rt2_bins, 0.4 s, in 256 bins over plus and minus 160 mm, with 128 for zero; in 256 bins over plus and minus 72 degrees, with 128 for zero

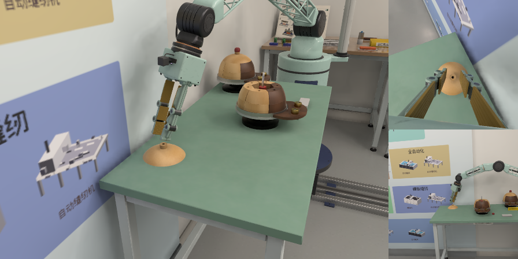R 1051 -611 90, 26 -29 -92, -75 -66 0, 43. Base. Camera 1923 -397 512, -90 -12 -43, -12 99 -2

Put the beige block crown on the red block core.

0 128 127 115 128 128 128 193 128 128 128
